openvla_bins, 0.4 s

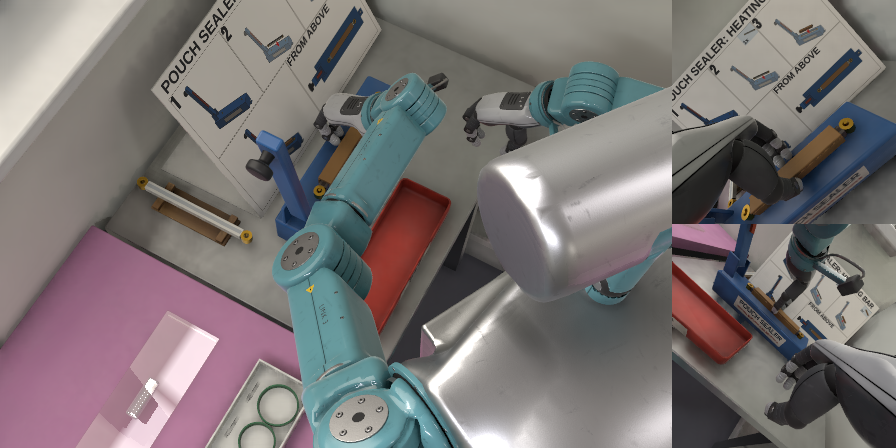R 242 -125 1390, 0 42 91, -87 -44 21, 30, tips 15 24 124, 21 69 125, 4 70 125. L 21 -133 1397, 1 42 91, 87 44 -21, 27, tips 15 -25 124, 21 -69 125, 4 -66 125. Base. Camera 1294, -1 -42 -91

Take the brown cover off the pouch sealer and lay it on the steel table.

128 128 128 128 128 128 80 128 128 128 128 128 128 128 128 128 128 121 114 128 128 128 45 129 121 127 128 132 127 128 130 127 128 128 128
